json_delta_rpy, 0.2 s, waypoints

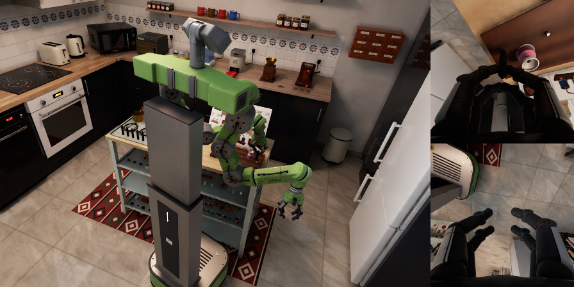R 151 -499 92, -9 -4 -100, 43 -90 0, 31, tips 18 -24 147, 18 23 146, -18 24 147, -18 -24 146. L 503 -147 108, 29 -5 -95, 16 99 0, 8, tips 18 12 145, 18 -12 146, -18 -5 145, -18 4 145. Base. Camera -802 -678 1109, 68 46 -58, 59 -81 6

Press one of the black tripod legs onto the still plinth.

{"right": {"position": {"x": 0.1, "y": 0.1, "z": 0.0}, "grip": 0.24, "thumb": {"thumb_x": 0.0, "thumb_y": 0.4, "thumb_z": 0.0}, "index": {"index_x": 0.0, "index_y": -0.6, "index_z": -0.2}, "middle": {"middle_x": 0.0, "middle_y": -0.1, "middle_z": 0.1}, "ring": {"ring_x": 0.0, "ring_y": -0.3, "ring_z": 0.1}}, "left": {"position": {"x": 1.5, "y": -0.2, "z": -4.7}, "rotation": {"roll": -0.4, "pitch": 0.1, "yaw": 0.0}, "grip": 0.00, "thumb": {"thumb_x": 0.0, "thumb_y": -28.1, "thumb_z": -16.8}, "index": {"index_x": 0.0, "index_y": 39.9, "index_z": -27.2}, "middle": {"middle_x": 0.0, "middle_y": 36.6, "middle_z": -27.7}, "ring": {"ring_x": 0.0, "ring_y": -36.5, "ring_z": -28.1}}, "base": {"forward": -0.1, "left": 0.1, "turn_left": 0.0}}
